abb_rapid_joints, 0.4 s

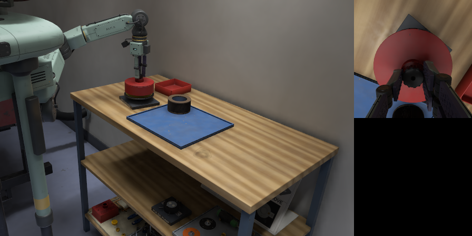R joints -44 108 75 82 -106 -107 35, 768 3 142, 0 0 -100, 98 20 0, 30. Torso joints 616. Base. Camera -409 -930 607, 78 47 -41, 54 -84 5
MoveAbsJ [-43.8,107.6,74.6,82.1,-105.9,-107.0,35.3], vmax, fine, tool0;
g_MoveTo 29.9;
Set_torso [616.1];
Set_base [0.0,0.0,0.0];

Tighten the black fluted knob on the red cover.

MoveAbsJ [-43.8,107.5,74.6,81.9,-105.9,-106.9,87.4], vmax, fine, tool0;
g_MoveTo 21.1;
